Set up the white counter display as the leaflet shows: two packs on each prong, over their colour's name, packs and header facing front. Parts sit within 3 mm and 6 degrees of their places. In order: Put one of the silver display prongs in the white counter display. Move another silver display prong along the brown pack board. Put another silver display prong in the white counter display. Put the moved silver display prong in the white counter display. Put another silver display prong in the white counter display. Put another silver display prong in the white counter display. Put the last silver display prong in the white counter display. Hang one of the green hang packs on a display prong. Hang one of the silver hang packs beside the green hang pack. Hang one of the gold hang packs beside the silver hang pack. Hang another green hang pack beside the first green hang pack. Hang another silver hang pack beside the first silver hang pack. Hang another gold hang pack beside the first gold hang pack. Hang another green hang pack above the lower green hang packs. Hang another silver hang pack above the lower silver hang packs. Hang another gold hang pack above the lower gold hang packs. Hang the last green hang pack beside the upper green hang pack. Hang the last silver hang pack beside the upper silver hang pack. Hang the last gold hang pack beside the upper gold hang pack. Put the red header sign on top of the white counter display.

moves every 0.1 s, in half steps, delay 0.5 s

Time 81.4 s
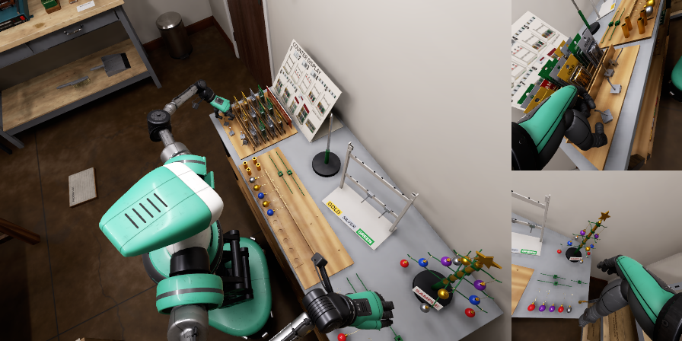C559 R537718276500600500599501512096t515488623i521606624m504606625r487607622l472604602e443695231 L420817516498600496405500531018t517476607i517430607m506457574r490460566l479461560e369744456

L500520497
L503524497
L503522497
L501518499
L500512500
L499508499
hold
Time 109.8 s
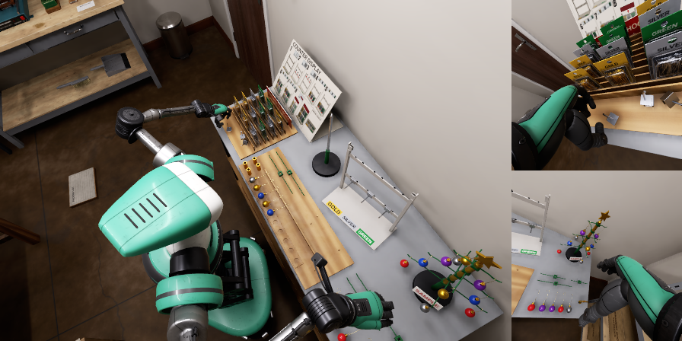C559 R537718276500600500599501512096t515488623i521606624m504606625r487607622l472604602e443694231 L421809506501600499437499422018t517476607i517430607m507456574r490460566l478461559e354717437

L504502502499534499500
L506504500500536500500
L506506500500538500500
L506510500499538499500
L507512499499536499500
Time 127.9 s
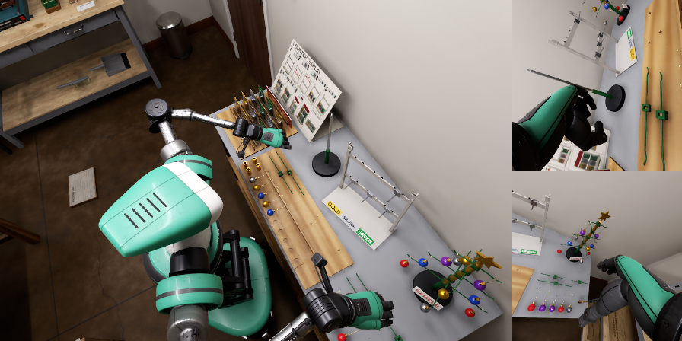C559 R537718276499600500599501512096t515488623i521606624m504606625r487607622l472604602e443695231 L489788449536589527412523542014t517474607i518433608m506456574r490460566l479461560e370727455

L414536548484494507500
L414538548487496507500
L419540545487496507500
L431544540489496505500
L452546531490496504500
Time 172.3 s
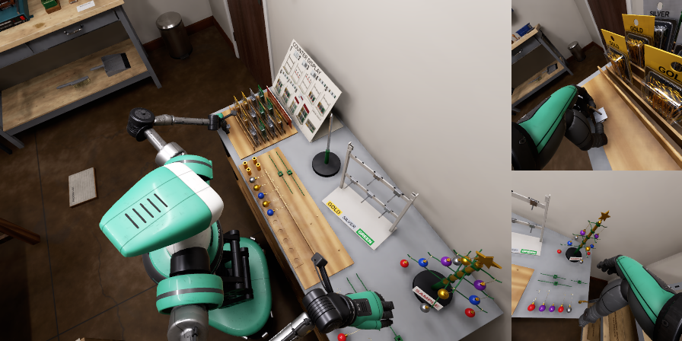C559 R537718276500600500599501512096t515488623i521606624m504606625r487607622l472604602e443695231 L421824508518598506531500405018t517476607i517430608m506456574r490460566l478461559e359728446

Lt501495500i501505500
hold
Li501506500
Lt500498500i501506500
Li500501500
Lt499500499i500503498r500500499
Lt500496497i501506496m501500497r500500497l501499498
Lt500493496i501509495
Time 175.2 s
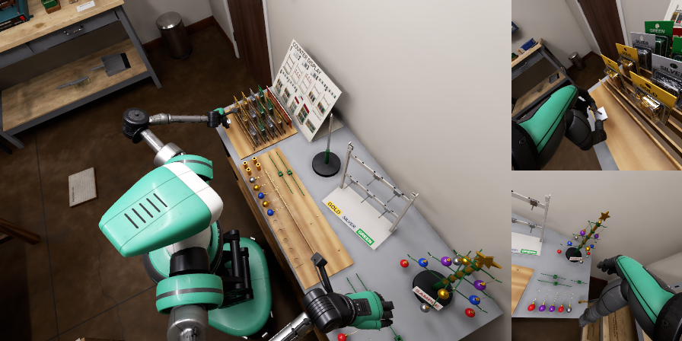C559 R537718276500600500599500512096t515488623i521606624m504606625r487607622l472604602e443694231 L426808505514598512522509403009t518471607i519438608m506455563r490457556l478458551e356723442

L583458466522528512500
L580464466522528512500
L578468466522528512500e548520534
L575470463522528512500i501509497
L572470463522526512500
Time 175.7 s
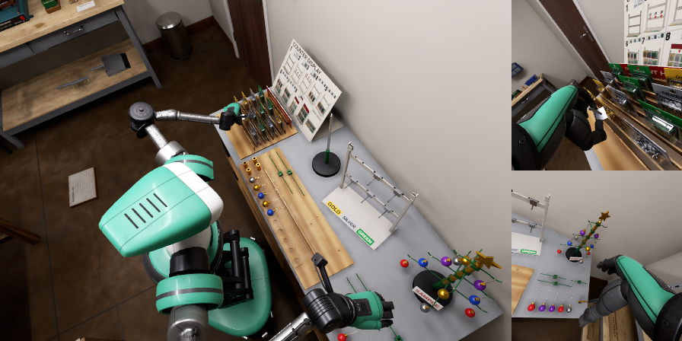C559 R537718276500600500599501512096t515488623i521606624m504606625r487607622l472604602e443694231 L451790496508595530494530405009t518471607i519438608m506455563r490457556l478458551e365723450

L571472461522526512500
L568474461522528512500
L565476458522528509500
L564478457522528509500
L559478455522528512500
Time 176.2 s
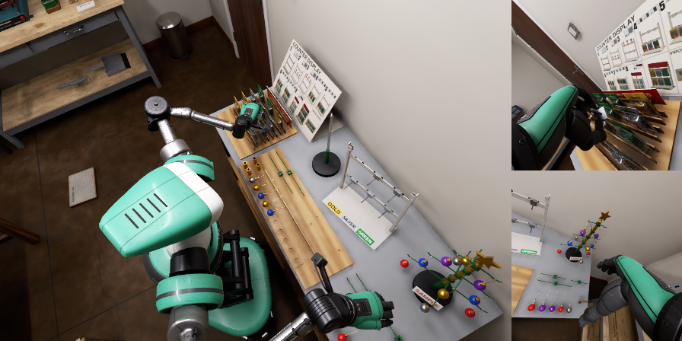C559 R537718276500600500599501512096t515488623i521606624m504606625r487607622l472604602e443695231 L470782487507589546469546417009t518471607i518438608m506455563r490457556l478458551e379727459

L557478452522528512500
L555478451522528512500
L553478451522528512500
L551480449522528512500
L548480446521528511500
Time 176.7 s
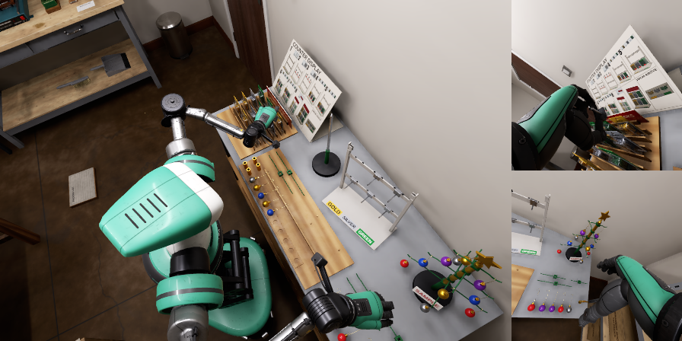C559 R537718276500600500599500512096t515488623i521606624m504606625r487607622l472604602e443695231 L489775476512578561445556439009t518471608i518438608m506455563r490457556l478458551e393733465

L547480445521528511500
L547480445522528512500
L546480443522528512500
L544480442521528511500
L543482441521528511500
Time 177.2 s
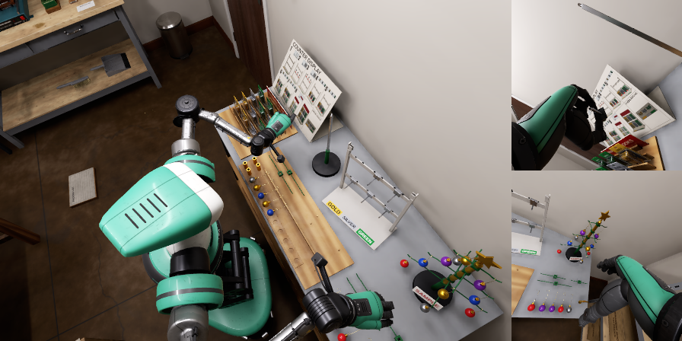C559 R537718276500600500599501512096t515488623i521606624m504606625r487607622l472604602e443695231 L504769463520566572425558468009t518471608i518438608m506455563r490457556l478458551e404740467

L543482441522528512500
L543482441522528512500e541508494
L543480441521528511500e541508491
L542480439521528511500e541514489
L542484436522528512500t501490494i501508497e544508489
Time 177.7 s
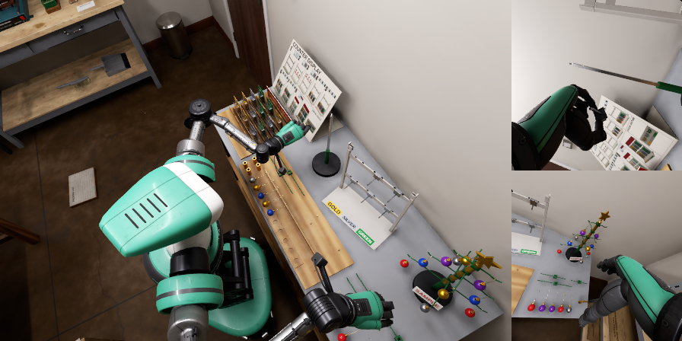C559 R537718276500600500599501512096t515488623i521606624m504606625r487607622l472604602e443695231 L518763446534552578414551503009t518471608i518438608m506455563r490457556l478458551e416747466

L543482435522528512500e547506486
L545480434522528512500e550504483
L547478434521528511500e552504479
L552478430521528511500e556502475
L555476424521528511500e562496469
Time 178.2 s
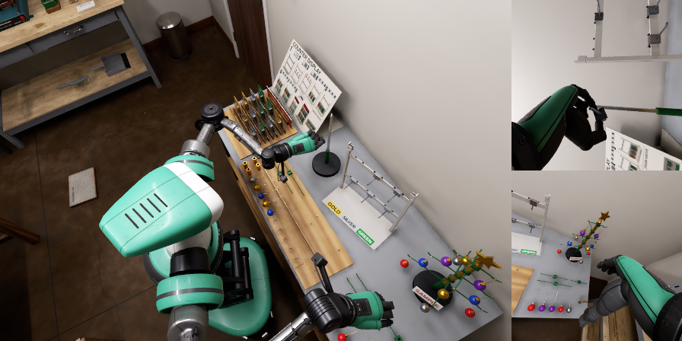C559 R537718276500600500599500512096t515488623i521606624m504606625r487607622l472604602e443695231 L529758430548542577414539532009t518471608i518438608m506455563r490457556l478458551e428750464

L558476427519528512500
L561478437519526512500
L559480455517522509500
L552486479512518507500
L535492497507512504500
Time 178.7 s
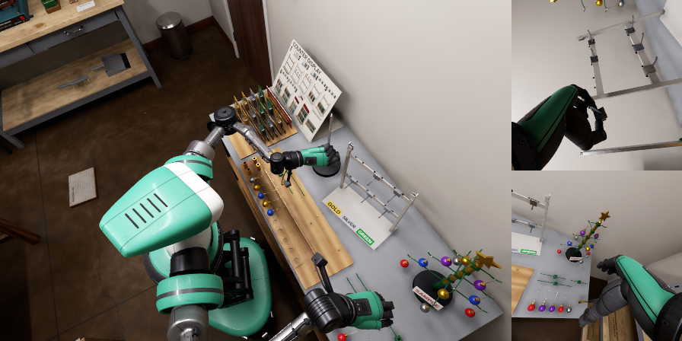C559 R537718276500600500599500512096t515488623i521606624m504606625r487607622l472604602e443694231 L545751409564531570424518562009t518471607i518437609m506455563r490457556l478458551e444751457

hold
L501500501500502500500
hold
hold
L507500504501502501500
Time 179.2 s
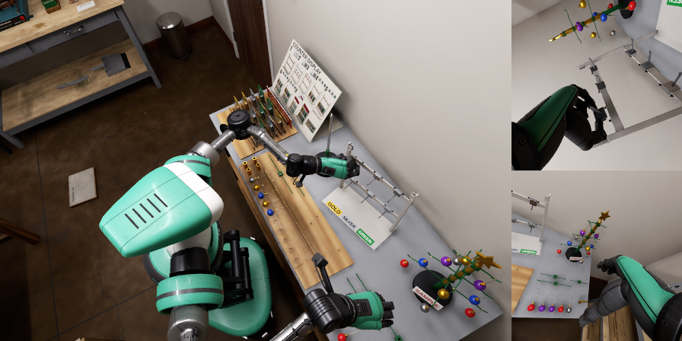C559 R537718276499600500599501512096t515488623i521606624m504606625r487607622l472604602e443695231 L559747398573528562435502576009t518471607i518437609m506455563r490457556l478458551e454748450

L512498510
L508498509501502501500
hold
hold
hold
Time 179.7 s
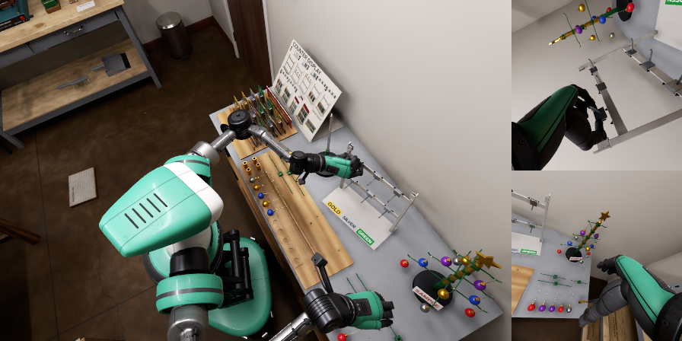C559 R537718276499600500599501512096t515488623i521606624m504606625r487607622l472604602e443695231 L560747398574528561436502577009t518471607i518437609m506455563r490457556l478458551e454748450

hold
L500500500
L503502503504500502500
L504506502
L504508502503500500500
L503508503503500497500
L505502506
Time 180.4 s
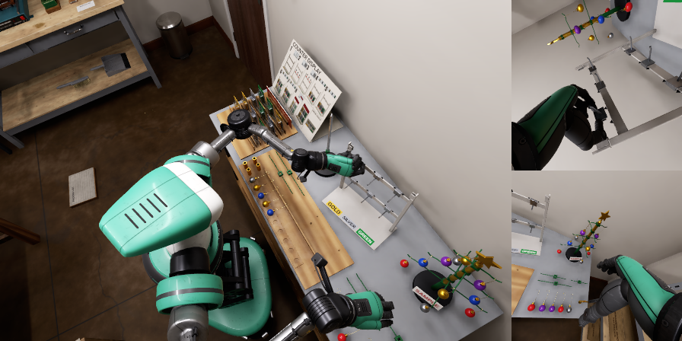C559 R537718276499600500599501512096t515488623i521606624m504606625r487607622l472604602e443695231 L561747400575528560437500578009t518471607i518437609m506455563r490457556l478458551e454748450

L507500507
L508500506
L507502504
L503504503
L500506503
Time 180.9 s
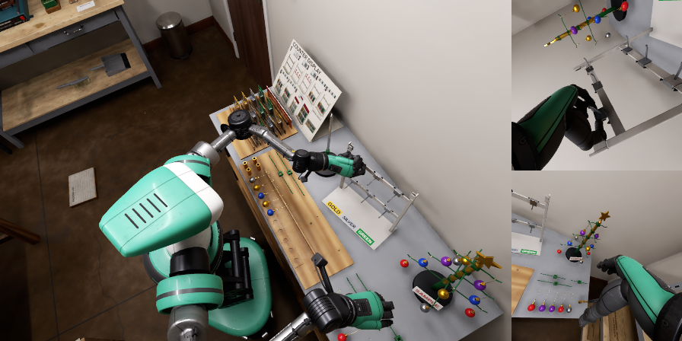C559 R537718276499600500599501512096t515488623i521606624m504606625r487607622l472604602e443695231 L562749400575525561437498578009t518471607i518437609m506455563r490457556l478458551e454749450

L500510500503500497500
L499510499504500493500
L497510497506500492500
L497508500506500495500
L497508500504500496500
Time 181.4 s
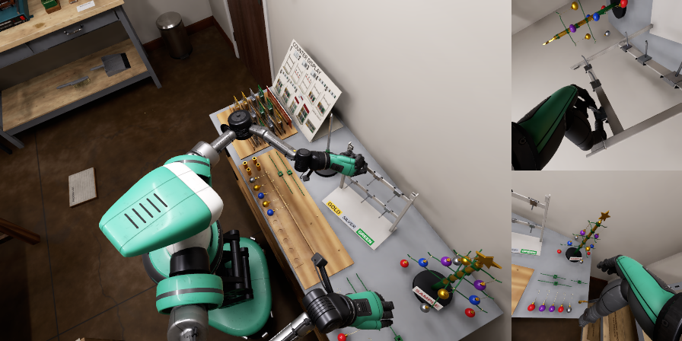C559 R537718276500600500599500512096t515488623i521606624m504606625r487607622l472604602e443695231 L564749401575525561437498578009t518471607i518437609m506455563r490457556l478458551e454749450

L499508499503500494500
L500510500
L500506500
hold
hold
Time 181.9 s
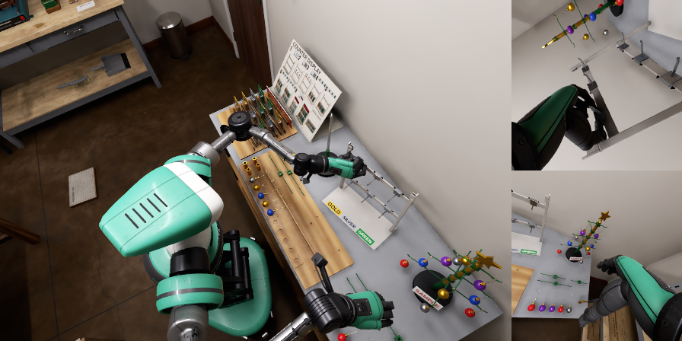C559 R537718276499600500599501512096t515488623i521606624m504606625r487607622l472604602e443695231 L563751401576519562437498578009t518470607i518437609m506455563r490457556l478458551e453751450

hold
Lt500494497i501506497
Lt500499500i500501500
Lt500501500i500499500
Lt500502500i500498500
Lt500503500i500497500
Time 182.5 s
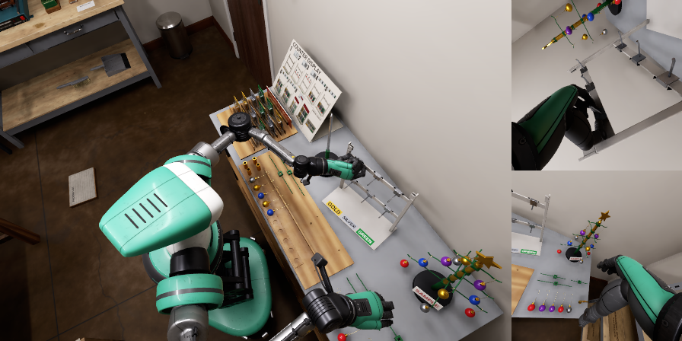C559 R537718276499600500599501512096t515488623i521606624m504606625r487607622l472604602e443695231 L563753401576517562437498578009t518470607i518437609m506455563r490457556l478458551e453752450

L500500500t500503500i500497500
Lt499505500i499493500m500501503r500502502l500501502
Lt499502499i499494499m500501507r500501504l501502503
Li499495498m500502507r500502507l501502506
Li500499499m500500506l500500504
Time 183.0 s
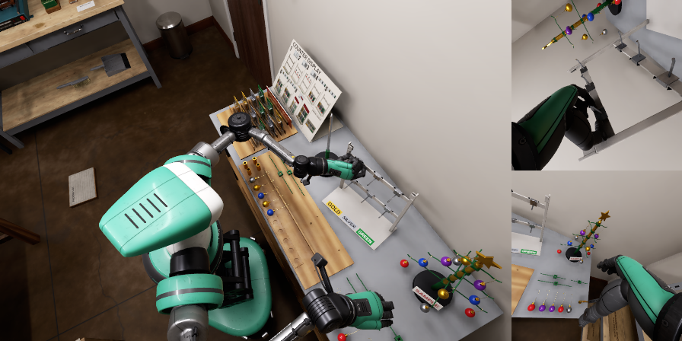C559 R537718276499600500599501512096t515488623i521606624m504606625r487607622l472604602e443695231 L563753401576517562437498578012t518473607i518435609m506455563r490457556l478458551e453752450

L499500499i500501500m500500504r500500504l500500503
L493498496m500499503r500500502l500500502
L488496490i500502500m500500502r500500502e500492503
L481494485i500501500
L481494485r500500502l500501501
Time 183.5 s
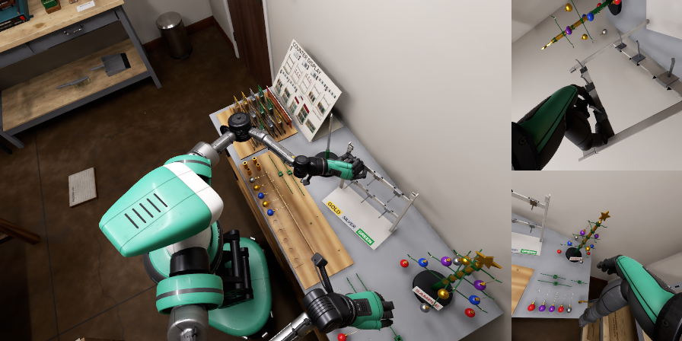C559 R537718276499600500599501512096t515488623i521606624m504606625r487607622l472604602e443695231 L563753401576517562437498578018t517476606i517428607m506457571r490459562l479460557e453752450

L489496491r500501501
hold
Ll501500500
L500500500
hold
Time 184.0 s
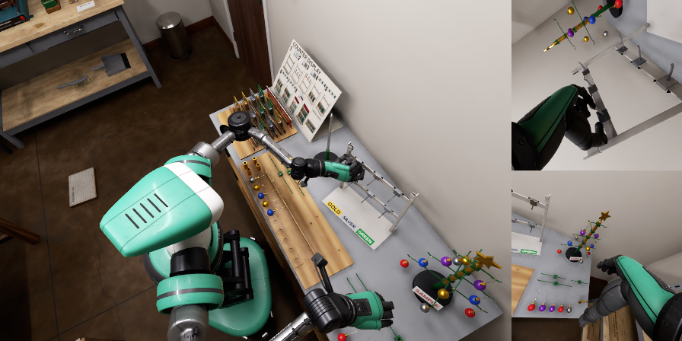C559 R537718276499600500599501512096t515488623i521606624m504606625r487607622l472604602e443695231 L560752398576517562437498578017t517476606i517430608m506457574r490459565l478461559e453751451

hold
L490498493
L481496485
L472494476
L468492475
L474494478
L483496485
L492498494
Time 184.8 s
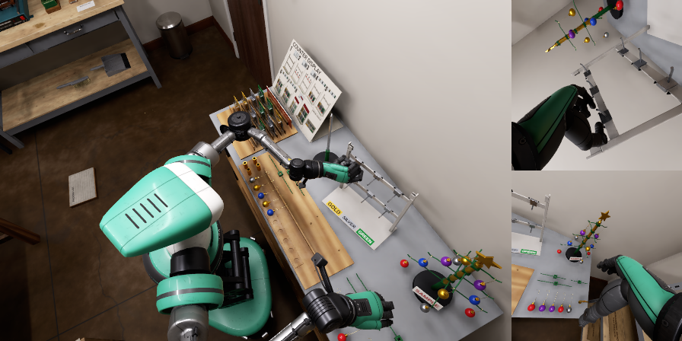C559 R537718276499600500599501512096t515488623i521606624m504606625r487607622l472604602e443695231 L558752397576517562437498578017t517476606i517430608m506457574r490460566l479461559e453752451

hold
L500498500
hold
hold
hold
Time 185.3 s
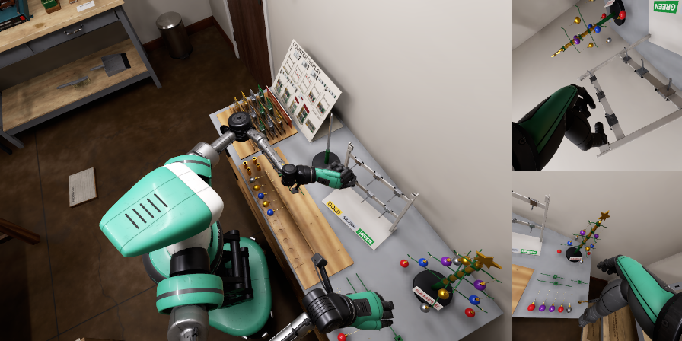C559 R537718276499600500599501512096t515488623i521606624m504606625r487607622l472604602e443695231 L552751392576517562437498578017t517476606i517430608m506457574r490460566l479461559e454752450

Lt500501501i500499502m500500501
Lt501506509i500492511m499499512
Lt502519517i501478517m498485535
Lt499529515i504470513m499463546
Lt498529507i506478505m501443536
Li506491500m502454515
Lt498508499i503495499m501472502
hold
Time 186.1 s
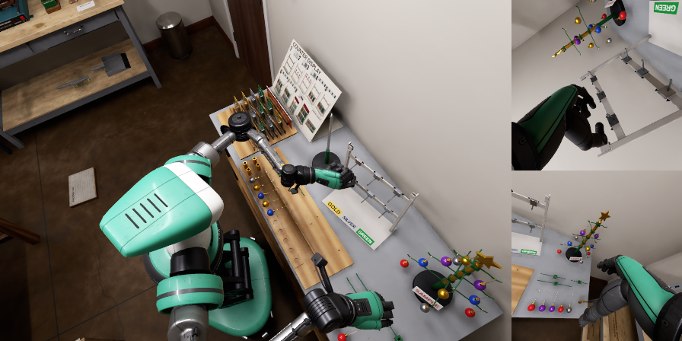C559 R537718276499600500599501512096t515488623i521606624m504606625r487607622l472604602e443695231 L552751392576517562437498578024t518480612i517424616m506457582r490460566l479461559e454752450

hold
L492498494t500495501i500509501m500507500
L483496488t500489501i500512501m500512500
L472494482497498503500t500485501i500512500m500511500
L464492485493496501500t500487500i500511500m500511500
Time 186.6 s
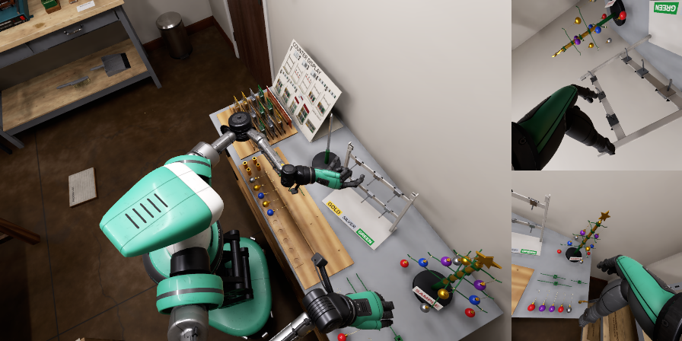C559 R537718276499600500599501512096t515488623i521606624m504606625r487607622l472604602e443695231 L552751392576517562437498578096t516512623i523395625m506396626r490460566l479461559e454752450

L458494501487492501500t500488500i500512500m500512500
L452502525484490504500t500487500i500512500m500512500
L452508554479488504500t500487500i500512500m500512500e448494535
L455514578474484502500t500489500i500512500m500512500e428490546
L457516589470482503500t500491500i500512500m500512500
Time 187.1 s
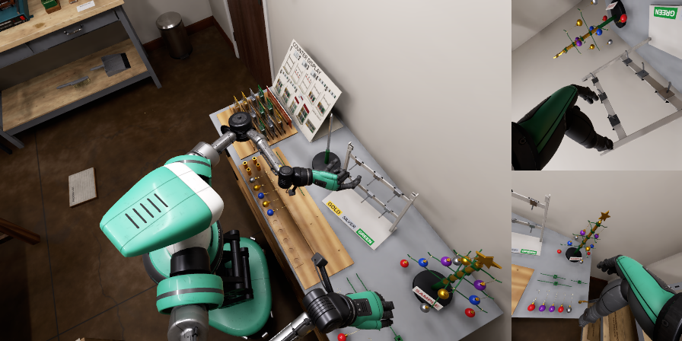C559 R537718276499600500599501512096t515488623i521606624m504606625r487607622l472604602e443695231 L547750389576518563436499577077t515499624i523408625m506406626r490460566l479461559e454752450

L460520589469480505500t500491500i500512500m500513500
L465518588469480505500t500491500i500505500m500506500
L465518585467480503500t500495500i500504500m500506500
L462516582467480503500t500496500
L462516579467480506500t500499499m500502499
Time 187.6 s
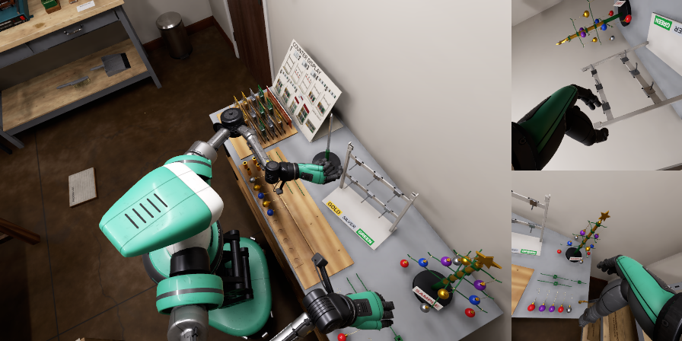C559 R537718276499600500599501512096t515488623i521606624m504606625r487607622l472604602e443695231 L535752402568532566428512568039t515481624i523427625m506425626r490460566l479461559e439750460

L461518578467480506500t500493498i500505499m500504498r500500499l500500499
L456520576467480503500t500499500i500501500m500501500r500499500l500500501
L454520574467482503500t500494499i500503499m500504499r500500499l500500499
L451520571467482503500t501489497i499505498m500505498r500500497l500500497
L448520570467480506500t500501501i500498501m500498501r500500501l500500501e417468482
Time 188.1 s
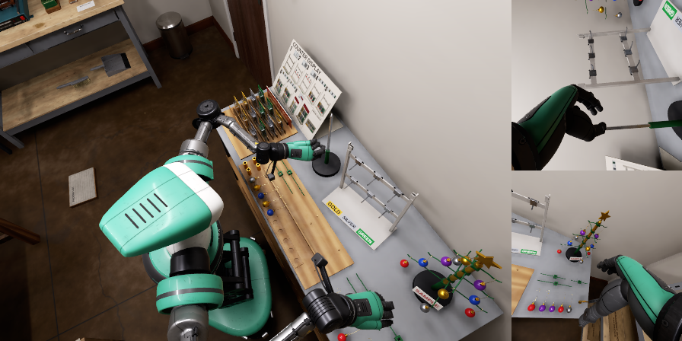C559 R537718276499600500599501512096t515488623i521606624m504606625r487607622l472604602e443695231 L524758425554555563417527548019t515471624i523437626m506436626r490460566l479461559e415744467

L445522570467480506500i501496501l500500502e420474476
L441522569467480503500i501496501r500500502l500500502
L438524569467480503500
L436524569466482505500
L434526567466482505500
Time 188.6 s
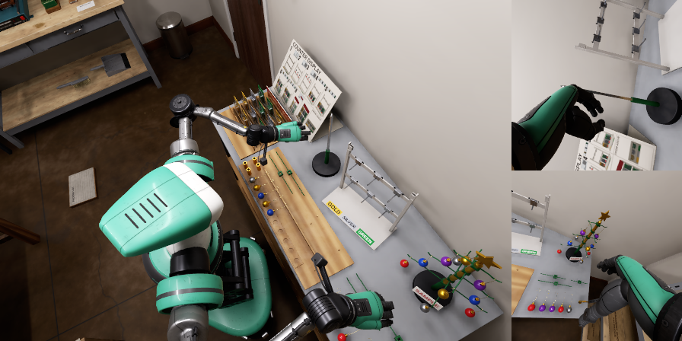C559 R537718276499600500599501512096t515488623i521606624m504606625r487607622l472604602e443695231 L512765446541575552409535523004t516462622i523442624m506442623r490460564l479461557e391733464

L430528568469480505500
L428532570469480505500e457472463
L425532573469482505500e466476466
L423534572470484503500e473484471
L427534568473484503500e472508479
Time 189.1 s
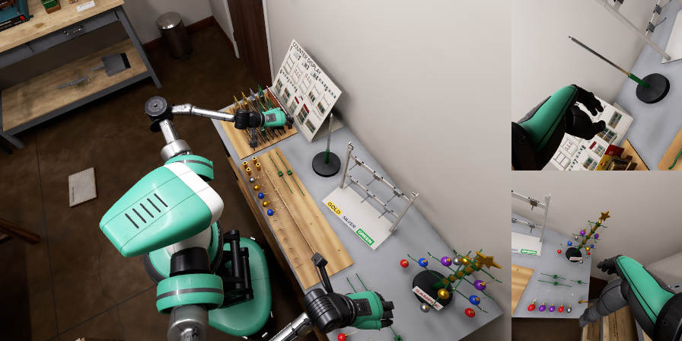C559 R537718276500600500599501512096t515488623i521606624m504606625r487607622l472604602e443695231 L493773466530591529406533492016t515469625i524438625m506437626r490460566l478461560e371725455

L434534562476486503500
L448534546480490502500
L461532534486492502500
L478526521490494504500
L490518510493496501500
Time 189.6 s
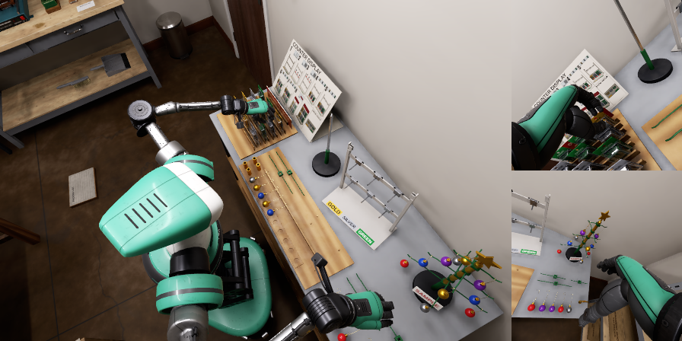C559 R537718276499600500599501512096t515488623i521606624m504606625r487607622l472604602e443695231 L472782485523597508408524468016t515469625i524438625m506437626r490460566l478461560e361721446

L497510503
hold
hold
hold
hold
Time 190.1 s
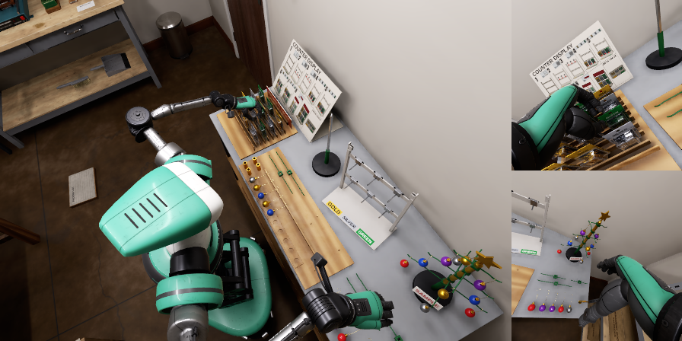C559 R537718276500600500599501512096t515488623i521606624m504606625r487607622l472604602e443695231 L463790492521598497410518459016t515469625i524438625m506437626r490460566l478461560e359727446

L507504502
L514508506
L517514509
L518518510
L515522508
L508524503
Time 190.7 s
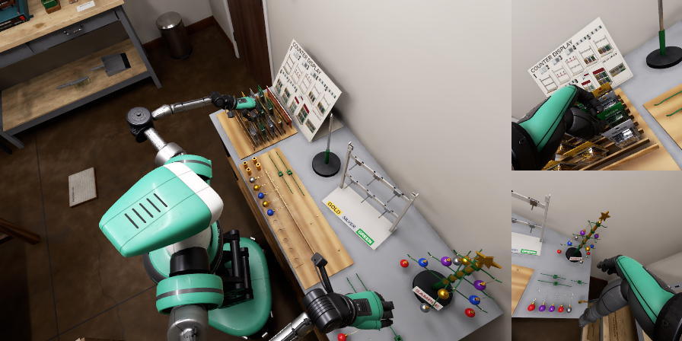C559 R537718276500600500599501512096t515488623i521606624m504606625r487607622l472604602e443695231 L463790493521598496411518459016t515469625i524438625m506437626r490460566l478461560e359727446

L503522503
L500518500
L500510500
L500506500
hold
